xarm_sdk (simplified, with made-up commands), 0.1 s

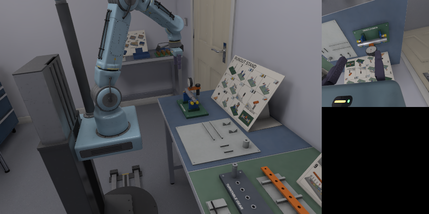R 442 224 281, 0 3 -100, 1 100 3, 72. Base. Camera 165 -891 611, 13 88 -46, 98 -19 -8
arm.set_servo_cartesian([442.3, 224.5, 281.2, 178.5, 0.1, 179.2])
arm.set_gripper_position(850)
base.move(0.0, 0.0, 0.0)

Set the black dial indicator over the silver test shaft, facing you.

finish()
